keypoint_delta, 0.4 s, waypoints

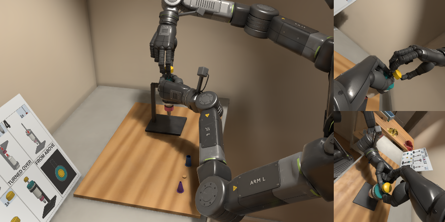R 0 457 1100, 0 100 1, -27 1 -96, 43, tips 15 18 124, 24 76 125, 7 76 125, -10 40 66, -22 39 59. L 0 488 1093, -8 0 100, 100 0 8, 0, tips 15 -37 124, 16 -53 125, 6 -45 63, -10 -43 56, -22 -41 51. Base. Camera 700, 0 49 87, 100 1 0

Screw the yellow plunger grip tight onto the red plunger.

R500500500497500496502500504t500501500i500499500m500499500r500500500l500501499 L500500500505501500496500500t503473488i505527486m500500500r500500500l501501500 B500500500
